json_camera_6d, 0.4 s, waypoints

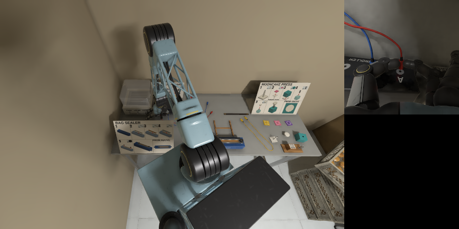R -106 9 1245, -6 46 88, -99 7 -10, 5, tips 0 -16 157, 30 122 159, 0 13 159, -30 121 160. Base. Head -32 57. Camera 1094, 0 -54 -84
{"arm": {"position": [-0.106, 0.009, 1.245], "rotation": [0.111, 0.884, -0.454, -0.992, 0.072, -0.103], "gripper": 0.005, "thumb": [0.000, -0.016, 0.157], "index": [0.030, 0.122, 0.159], "middle": [0.000, 0.013, 0.159], "ring": [-0.030, 0.121, 0.160]}, "base": [0.000, 0.000, 0.000], "head": [-0.551, 1.000]}

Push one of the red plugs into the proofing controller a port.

{"arm": {"position": [-0.105, 0.006, 1.246], "rotation": [0.111, 0.884, -0.454, -0.992, 0.071, -0.103], "gripper": 0.000, "thumb": [0.000, -0.008, 0.152], "index": [0.030, 0.122, 0.159], "middle": [0.000, -0.001, 0.151], "ring": [-0.030, 0.121, 0.160]}, "base": [0.000, 0.000, 0.000], "head": [-0.551, 1.000]}
